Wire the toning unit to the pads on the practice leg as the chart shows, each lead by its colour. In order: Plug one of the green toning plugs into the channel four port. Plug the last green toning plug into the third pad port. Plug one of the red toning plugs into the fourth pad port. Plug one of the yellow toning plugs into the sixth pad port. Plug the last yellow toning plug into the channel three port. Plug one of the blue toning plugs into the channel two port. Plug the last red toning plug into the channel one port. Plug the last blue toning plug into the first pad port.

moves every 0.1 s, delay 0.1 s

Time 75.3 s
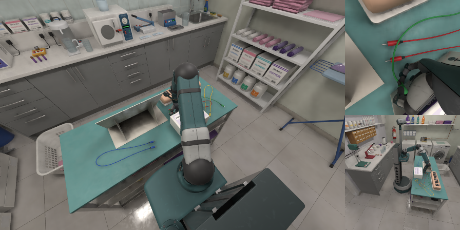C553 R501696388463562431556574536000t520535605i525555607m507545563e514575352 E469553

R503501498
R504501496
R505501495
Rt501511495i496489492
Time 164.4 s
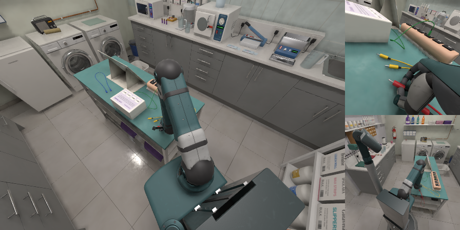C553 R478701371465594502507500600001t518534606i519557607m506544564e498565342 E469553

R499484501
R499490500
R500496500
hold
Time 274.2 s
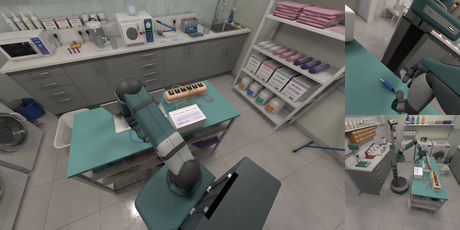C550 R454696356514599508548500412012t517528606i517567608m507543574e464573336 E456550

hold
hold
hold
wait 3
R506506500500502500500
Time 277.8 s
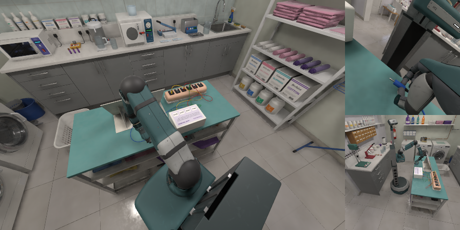C550 R460699356514599507544501410000t517535606i519556607m507544565e466573338 E456550

Rm500501498
R500500500
hold
hold
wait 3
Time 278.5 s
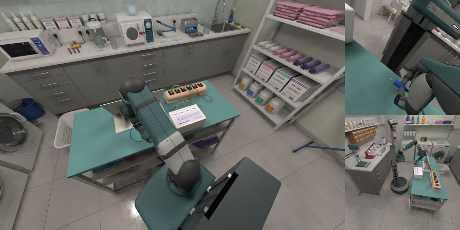C550 R460699356514599507544500410000t517535606i519556607m507545563e466573338 E456550

R503488502504502502500
R506474504509504505500
R511461506513506508500
R516456508515509509500
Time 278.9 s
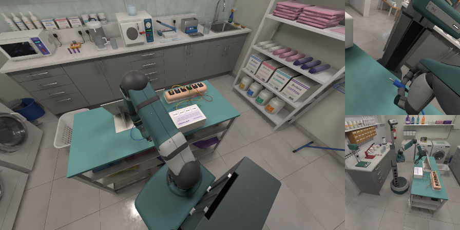C550 R462690358508598517539513409000t517535606i519556607m507545563e473562333 E456550

R520457513517513509500
R522462517519516509500
R522469522519519508500
R521475526519521508500
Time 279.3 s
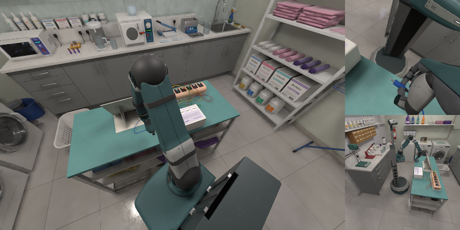C550 R471673366503591542516541410000t517535606i519556607m507545563e488546321 E456550

R521482529519522508500
R522486530519522508500
R524488531519522508500
R525488532518522508500
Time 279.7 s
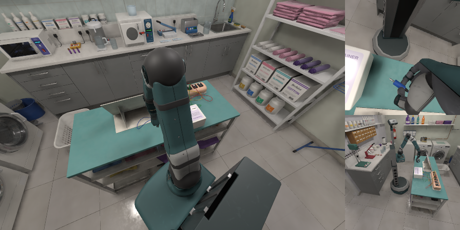C550 R482666381511575565480566427000t517535606i519556607m507545563e498540315 E456550

R526487532519522508500
R527487533519522509500
R528487534519522509500
R529489535519522509500
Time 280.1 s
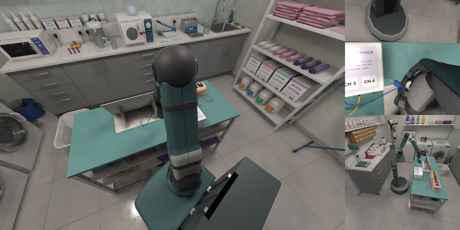C550 R492661393524561576455576453000t517535606i519556607m507545563e503539313 E456550

R531490536519521510500
R532490536518520509500
R534491537517520509500
R534492538517519510500
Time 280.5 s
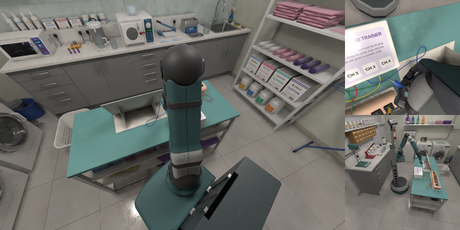C550 R507655410542544580434575493000t517535606i519556607m507545563e507540317 E456550

R535493538518518510500
R535494537518517509500
R534494538518516509500
R533494539518515510500
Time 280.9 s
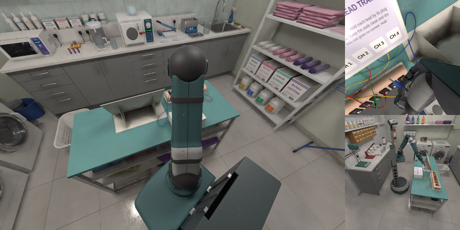C550 R521652426555531577427562528000t517535606i519556607m507545563e511544325 E456550

R532494538518514510500
R533494536518513510500
R533494536517512509500
R534495538516510508500
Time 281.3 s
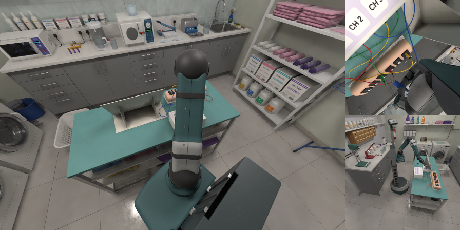C550 R533649438564522573426544551000t517535606i519556607m507545563e516550334 E456550

R533498541514509508500
R531501544512508507500
R530502544511507506500
R529502544510506506500
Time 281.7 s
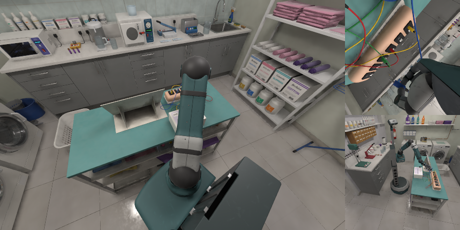C550 R549648458572516568430524568000t517535606i519556607m507545563e521561344 E456550

R528504542508505506500t502508496
R526506542508505505500
R525506542508504505500
R524506543508504505500
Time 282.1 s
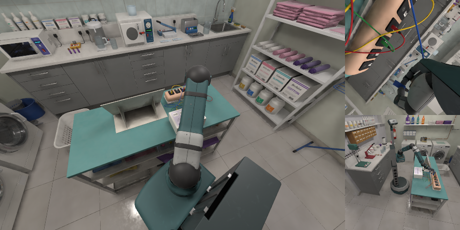C550 R559649472575515565434512574000t517535606i519556607m507545563e526575354 E456550

R524509543508503505500
R524515541507503505500
R519521535506502504500
R513524526504501503500t501509496i502491496
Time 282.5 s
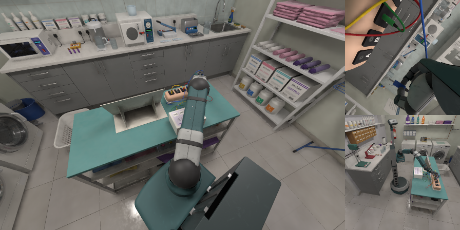C550 R570654488577514562437500578000t518535606i519556607m507545563e531596361 E456550

R506525516502501501500
R502524508501500500500
R499517504
hold
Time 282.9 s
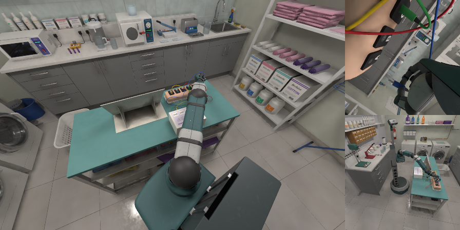C550 R572663493577513562438498578000t517535606i520555608m507545563e532609363 E456550

R498501500
hold
hold
R499507500503500502500
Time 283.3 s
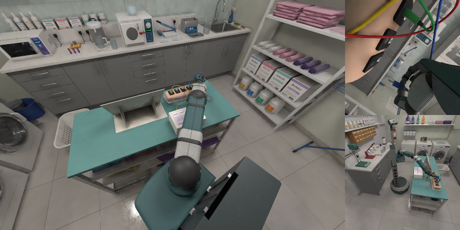C550 R572663493577513562437498578000t517535606i520555608m507545563e532609364 E456550

R498515499505500505500
R497521498506500506500t502508497i500493496
R496520499506500505500
R497518499i500492496
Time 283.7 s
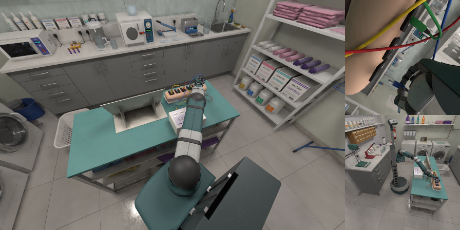C550 R571671493576514563438486577000t517535606i519555608m507545563e532617364 E456550

R498513500t501508496
R499507499
hold
hold
